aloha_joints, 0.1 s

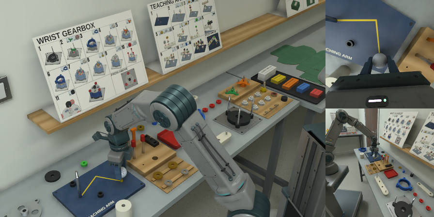R joints 32 32 -27 103 19 49 -38, 368 -399 60, 0 -1 -100, -49 -87 1, 41. Torso joints 431. Base. Camera 473 632 989, -21 -82 -54, -97 25 0
[0.553, 0.561, -0.473, 1.801, 0.323, 0.851, -0.668, 0.37, 0.431, 0.000, 0.000, 0.000]

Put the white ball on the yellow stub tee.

[0.554, 0.560, -0.473, 1.805, 0.324, 0.848, -0.670, 0.72, 0.431, 0.000, 0.000, 0.000]
